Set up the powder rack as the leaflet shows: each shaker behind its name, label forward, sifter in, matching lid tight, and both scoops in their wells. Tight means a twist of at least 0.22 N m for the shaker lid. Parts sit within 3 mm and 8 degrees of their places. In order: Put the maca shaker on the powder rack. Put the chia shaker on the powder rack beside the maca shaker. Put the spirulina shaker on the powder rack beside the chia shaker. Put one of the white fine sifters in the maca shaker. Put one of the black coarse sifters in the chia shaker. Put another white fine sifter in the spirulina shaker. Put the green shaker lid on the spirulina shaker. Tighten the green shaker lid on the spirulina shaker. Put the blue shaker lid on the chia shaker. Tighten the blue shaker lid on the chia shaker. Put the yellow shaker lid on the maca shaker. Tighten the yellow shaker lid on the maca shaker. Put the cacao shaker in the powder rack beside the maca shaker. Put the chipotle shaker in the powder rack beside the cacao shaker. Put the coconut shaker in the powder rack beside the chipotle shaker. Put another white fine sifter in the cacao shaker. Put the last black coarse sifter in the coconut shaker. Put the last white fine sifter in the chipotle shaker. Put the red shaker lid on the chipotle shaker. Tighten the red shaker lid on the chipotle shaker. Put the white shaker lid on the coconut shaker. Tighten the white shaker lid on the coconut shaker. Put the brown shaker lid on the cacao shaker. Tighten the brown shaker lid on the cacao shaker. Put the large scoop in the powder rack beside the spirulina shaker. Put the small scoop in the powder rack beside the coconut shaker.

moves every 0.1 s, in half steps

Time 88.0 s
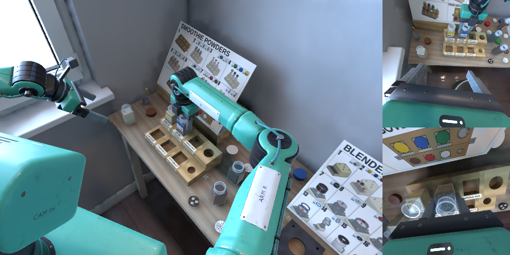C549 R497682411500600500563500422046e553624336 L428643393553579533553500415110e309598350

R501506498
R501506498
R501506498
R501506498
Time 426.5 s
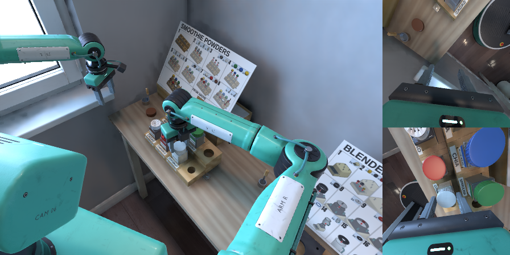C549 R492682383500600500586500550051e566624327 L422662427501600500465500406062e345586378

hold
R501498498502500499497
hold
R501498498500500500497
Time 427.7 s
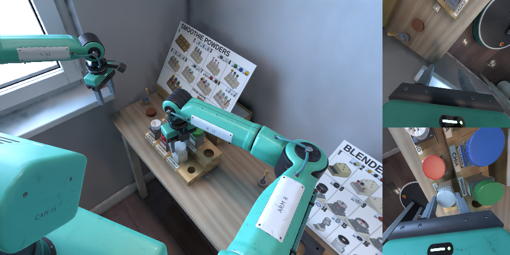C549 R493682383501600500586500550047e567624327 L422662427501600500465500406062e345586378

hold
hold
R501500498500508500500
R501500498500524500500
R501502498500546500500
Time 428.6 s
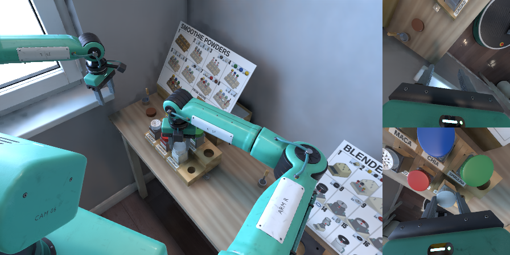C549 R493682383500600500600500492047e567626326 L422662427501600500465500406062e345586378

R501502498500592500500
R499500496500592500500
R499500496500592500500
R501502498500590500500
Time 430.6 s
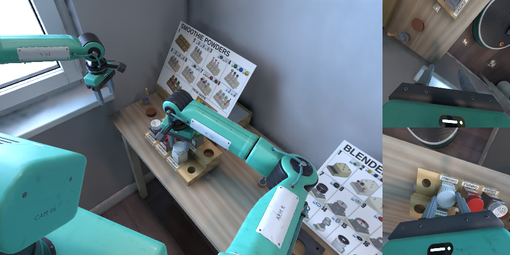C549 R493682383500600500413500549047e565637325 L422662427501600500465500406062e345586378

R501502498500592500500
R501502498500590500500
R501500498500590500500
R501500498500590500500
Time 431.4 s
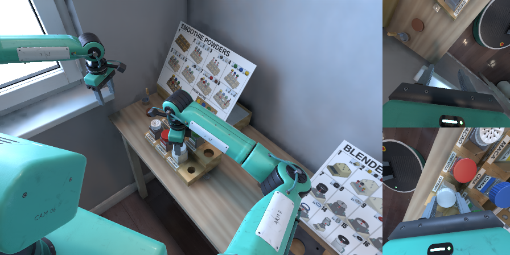C549 R492682383500600500523500597047e563644325 L422662427501600500465500406062e345586378

hold
hold
hold
R501500498500500500510
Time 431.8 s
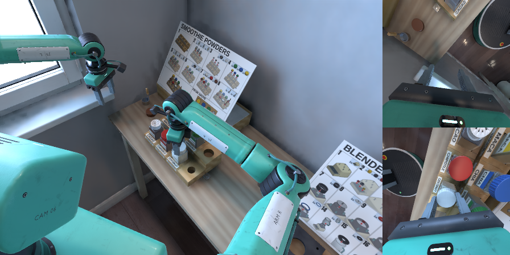C549 R492682383500600500531500595047e563645325 L422662427501600500465500406062e345586378

hold
hold
hold
R501498498500488500500
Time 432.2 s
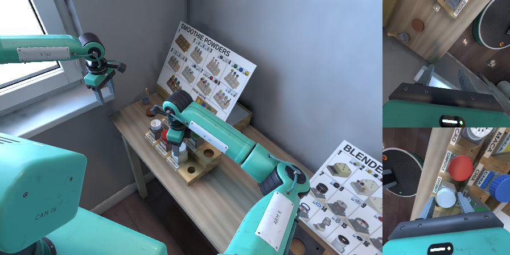C549 R493683383501600500530500596057e563645325 L422662427501600500465500406062e345586378

R501496498500466500500
R501496498501440502500
R499496498501416502500
R499498498500402500500
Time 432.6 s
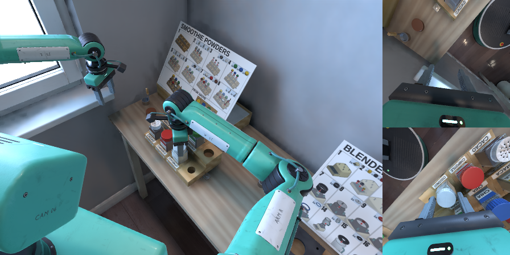C549 R492682383500600500479500598057e564642325 L422662427501600500465500406062e345586378

R501498498500398500500
R501498498500396500500
R501498498502398499500
R501496498501396502500
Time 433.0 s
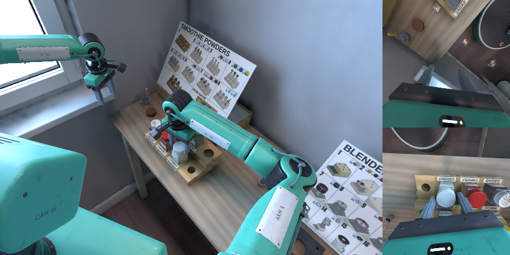C549 R493682383500600500415500553057e565638325 L422662427501600500465500406062e345586378

R501498496500396500500
R501498496500398500500
R499498498500398500500
R501498498500396500500
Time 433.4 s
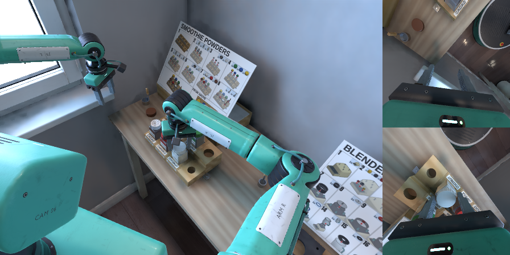C549 R493683383501600500403500477057e566634326 L422662427501600500465500406062e345586378

R501498498500398500500
R501498498501398502500
R501498498501396502500
R501498498500396500500
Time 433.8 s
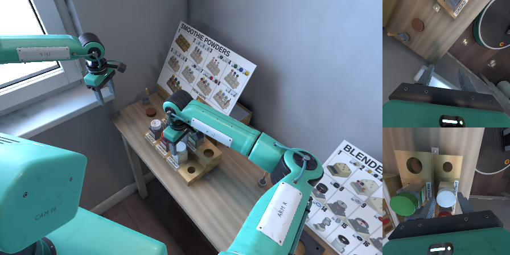C549 R493682383500600500448500414057e566632326 L422662427501600500465500406062e345586378

R499498498500396500500
R499498498500398500500
R499498498500396500500
R501498498500396500500
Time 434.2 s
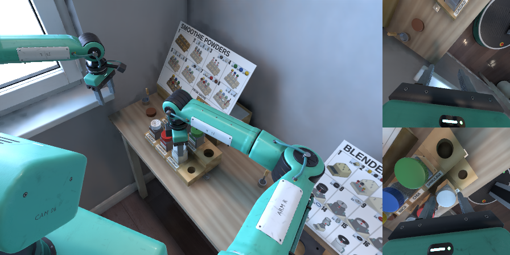C549 R492682383500600500525500403057e566629326 L422662427501600500465500406062e345586378

R501498498500396500500
R501498498500398500500
R501498498500396500500
R501498498500396500500
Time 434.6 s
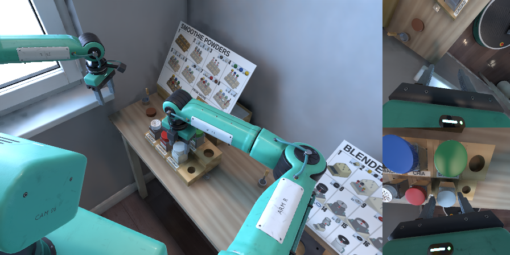C549 R493682383500600500586500450057e567627326 L422662427501600500465500406062e345586378

R501498498500396500500
R501500498500398500500
R501498498500398500500
R501498498500408500500
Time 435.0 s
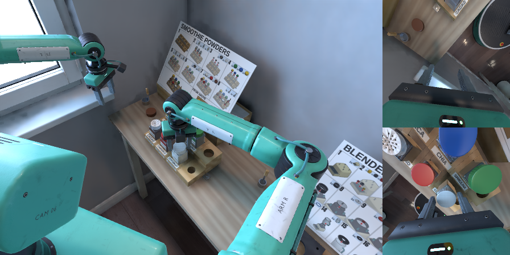C549 R492682383500600500599500516057e567625327 L422662427501600500465500406062e345586378

R499498498500428500500
R499498496500456500500
R501498496500482500500
hold
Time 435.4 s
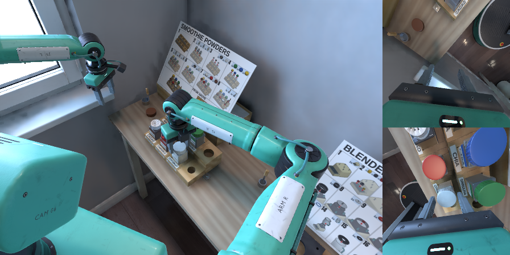C549 R492682383500600500586500550057e567624327 L422662427501600500465500406062e345586378

hold
R501498498500500500495
hold
R499498498500500500495
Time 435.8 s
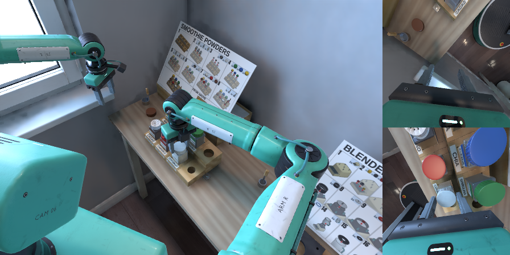C549 R492682383500600500586500551047e567624327 L422662427501600500465500406062e345586378

hold
R501498498500500500495
hold
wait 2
R501500498500508500500
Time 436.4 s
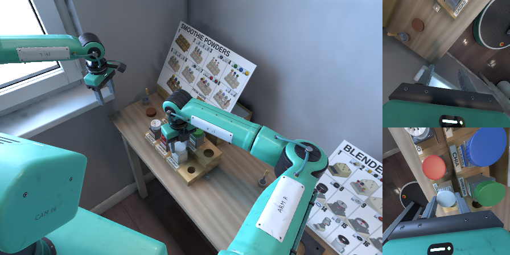C549 R492682383500600500586500551046e567624327 L422662427501600500465500406062e345586377

R501500498500522500500
R499502498502542499500
R499502498502566499500
R501502498500578500500
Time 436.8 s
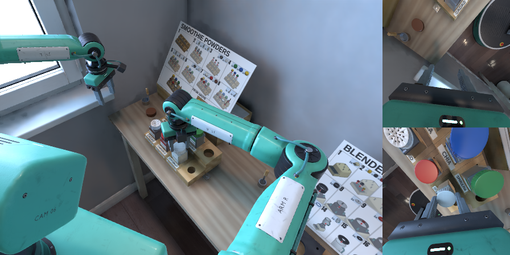C549 R492682383500600500596500528046e567625327 L422662427501600500465500406062e345586378

R501500498500582500500
R501500498500578500500
R501500498500564500500
R501500498500550500500
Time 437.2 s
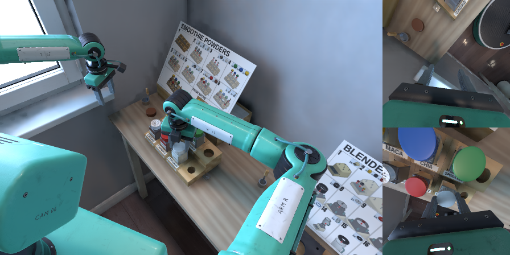C549 R493682383500600500594500466046e567626326 L422662427501600500465500406062e345586378

R501500498500536500500
R501500498500528500500
R501500498500528500500
R499500496500528500500
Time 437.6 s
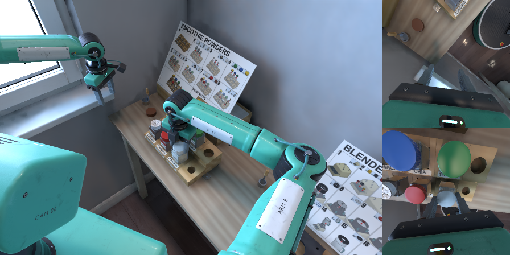C549 R493682383500600500583500444046e567627326 L422662427501600500465500406062e345586378

R499500496500528500500
R499500496500526500500
R501500498500526500500
R501500498500528500500
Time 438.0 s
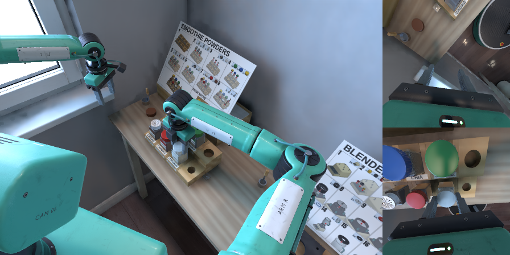C549 R493682383500600500570500428046e567627326 L422662427501600500465500406062e345586378

R501500498500528500500
R499500496500528500500
R499500496500528500500
R499500498500524500500
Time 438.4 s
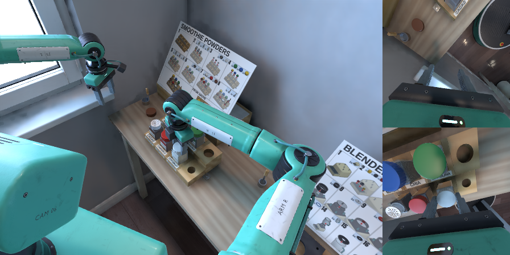C549 R493682383500600500553500415046e567628326 L422662427501600500465500406062e345586378

R499500498500516500500
R501500498500512500500
R501500498500510500500
R499500496500510500500
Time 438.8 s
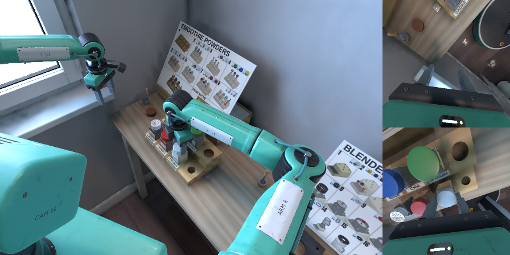C549 R493683383500600500544500410046e567628326 L422662427501600500465500406062e345586378

R499500496500510500500
R499500498500510500500
R499500498500510500500
R501498498500500500500
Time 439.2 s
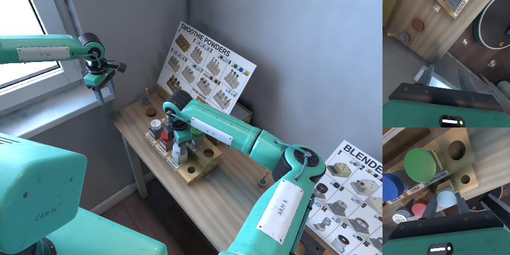C549 R493683383500600500538500408046e567628326 L422662427501600500465500406062e345586378

hold
hold
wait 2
R501498498500500500514
R501498498500500500511
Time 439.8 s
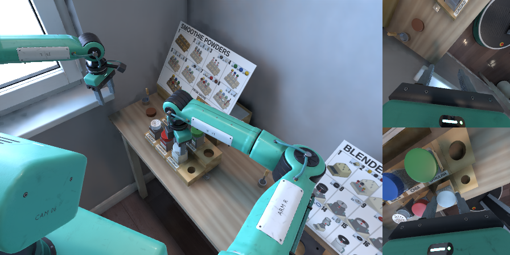C549 R493683383500600500540500408053e567628326 L422662427501600500465500406062e345586377

hold
hold
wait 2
R499492496
R499484496
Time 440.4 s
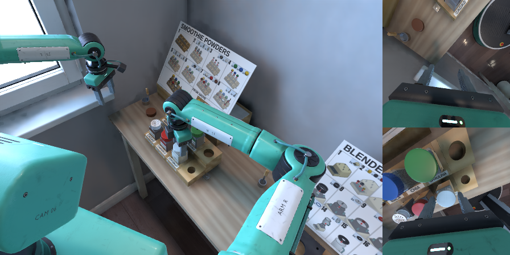C549 R493682383500600500540500408057e567628326 L422662427501600500465500406062e345586377

R501470496500498500500
R504460493500498500503
R513448488500496500500
R524440483500492500495
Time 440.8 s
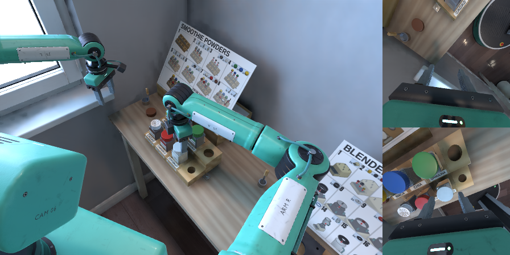C549 R494674382500600500541500409060e568624326 L422662427501600500465500406062e345586378

R547450476500486500500
R566466471500482500495
R578480467500478500500
R581488464500476500496
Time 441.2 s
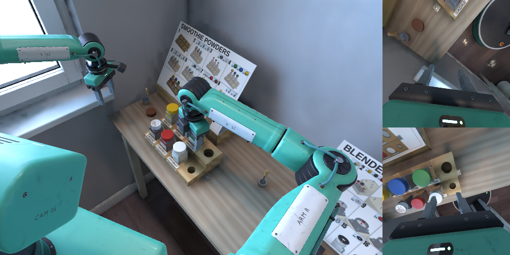C549 R507666376500600501553501415050e578620317 L422662427501600500465500406062e345586378

R582492466500478500500
R585496469498478501497
R584500474498478501500
R585504478500478500500
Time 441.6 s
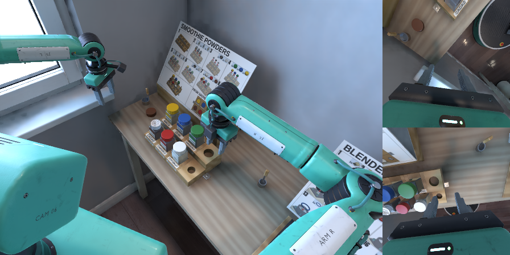C549 R525665370500600500567501426043e590620303 L422662427501600500465500406062e345586377

R586506480500480500500
R586510480499480498496
R584514480499480498500
R586516482500480500500
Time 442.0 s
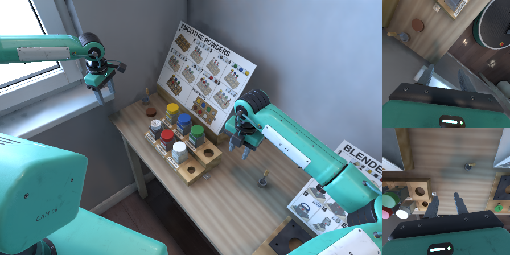C549 R544668366500600500578500438039e597621289 L422662427501600500465500406062e345586378

R582516483500482500500
R580516483500482500497
R571516488501484498500
R564520490501486498500e510500470
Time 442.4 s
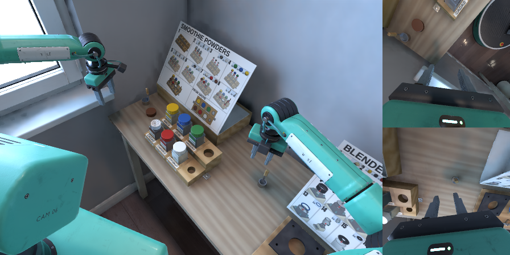C549 R560671363499600500585501448036e602622278 L422662427500600500465500406062e345586378

R547528491500488500500
R534534494500492500500
R520532496500496500500
R510528499500498500500
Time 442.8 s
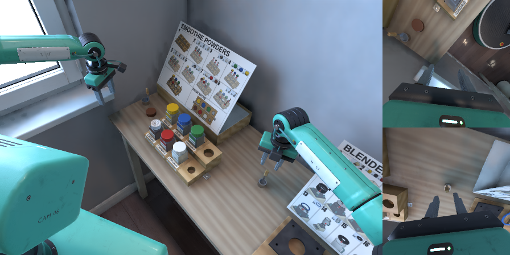C549 R570679362499600500589501455036e603624274 L422662427500600500465500406062e345587377

R504518501
R502510499
R499504498
hold
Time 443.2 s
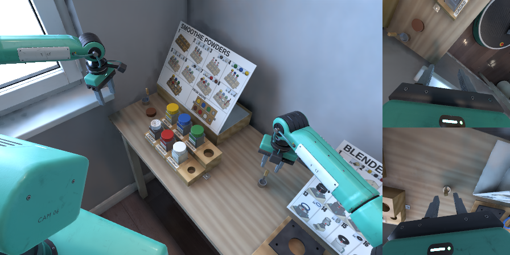C549 R571682362500600500589501455036e603625274 L422662427500600500465500406062e345587377

hold
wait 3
R496498499
hold
hold
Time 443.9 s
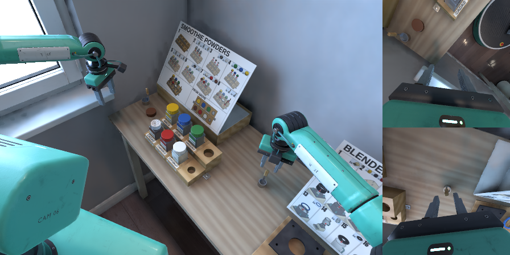C549 R571682362500600500589501455036e603625274 L422662427500600500465500406062e345587377

hold
L504500501
L512502505500502500500
L522506512500506500500
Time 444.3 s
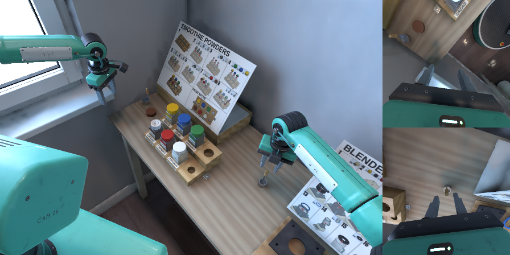C549 R570682362500600500589501455036e603625274 L423663428500600500464500407062e346587378

L533510522500508500500
L545514527500510500500
L555518532500514500500
L565522538502516499500
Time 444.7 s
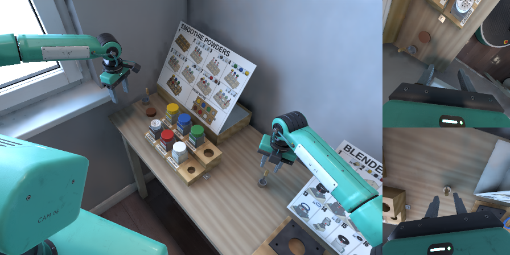C549 R570682362500600500589501455036e603625274 L433666434500600499456499410062e357589384

L570526542502516499500
L569534545502516499500e592526530
L567542543502518499500
L554552536502518499500
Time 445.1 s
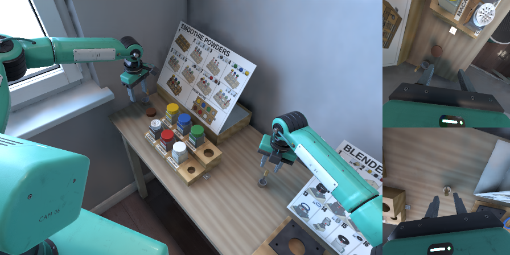C549 R571682362500600500589501455036e603625274 L449674444500600500445500416062e376594390

L544562531502518499500
L529564523502516499500
L517564516502512499500
L507558510502510499500
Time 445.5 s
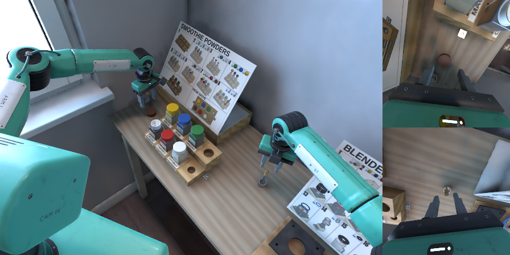C549 R571682362500600500589501455036e603625274 L456690450500600500435500424062e387605393

L504552507500508500500
L504542505500506500500
L501530504502504499500
L500518500502504499500
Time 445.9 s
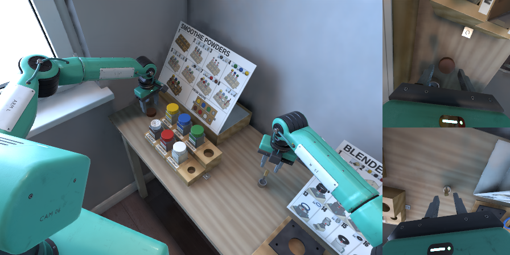C549 R571682362500600500589501455036e603625274 L457698451500600500432500427062e391611393

L499510498
L499504498
hold
hold
L497500497
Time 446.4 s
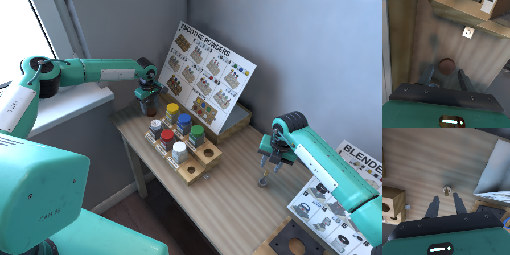C549 R571682362499600500589501455036e603625274 L458700451500600500431500428062e391612393

L497502497499500498503
L498508499
L499512498500500500496
L499514496
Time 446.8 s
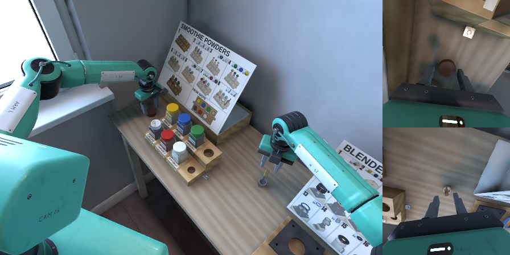C549 R571682362500600500589501455036e603625274 L458702451500600500431500428058e392614393

L499514496
L497512497
L497510497
L498506499
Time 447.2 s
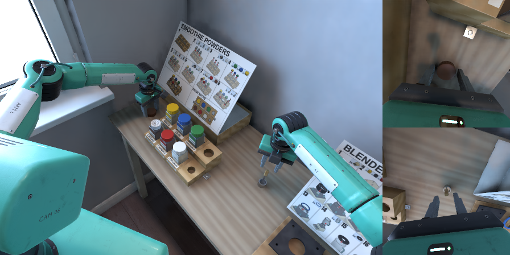C549 R571682362500600500589501455036e603625274 L457705451500600500431500428058e392615393

L499504498500500500503
hold
L498498499500500500496
hold
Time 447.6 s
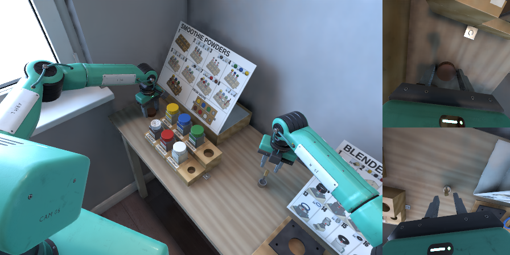C549 R571682362499600500589501455036e603625274 L458706451500600500431500428057e392616393

hold
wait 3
L499498498500500500497
hold
L499498498502500499497
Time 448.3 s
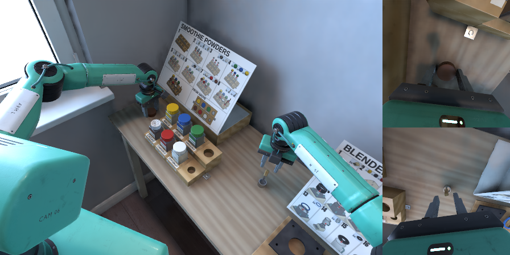C549 R571682362500600500589501455036e603625274 L458706451500600500431500428054e392616393

L498498499
L497498497500500500497
L497498497
L498498499500500500497
hold
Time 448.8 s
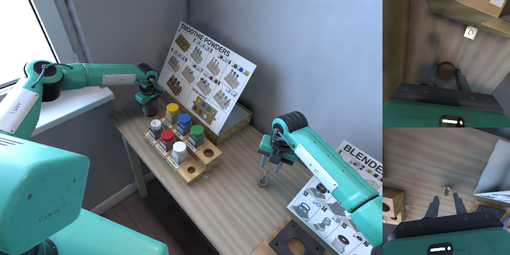C549 R571682362499600500589501455036e603625274 L458706451500600500431500428047e392616393

L499498498500500500497
hold
hold
L498498499
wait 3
L499490496
L499482496
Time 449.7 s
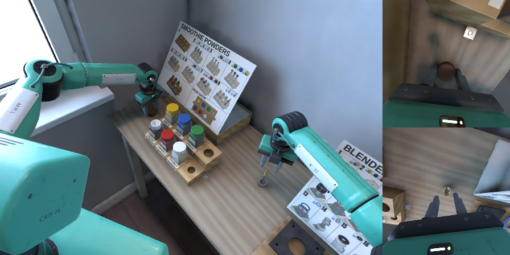C549 R571682362499600500589501455036e603625274 L458705451500600500431500428047e392615393

L501470496
L502458491500498500500
L503442489
L504430484500496500500
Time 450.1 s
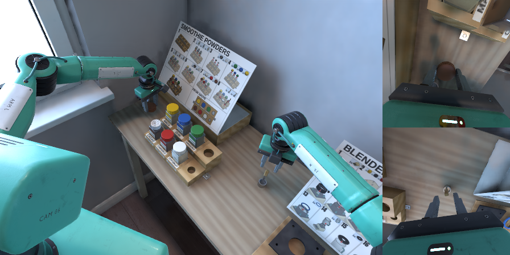C549 R571682362499600500589501455036e603625274 L458696449500600500432500427047e390610393

L504422476499490498500e491452496
L503418466499484498500
L501422454498480501500
L502428443498476501500
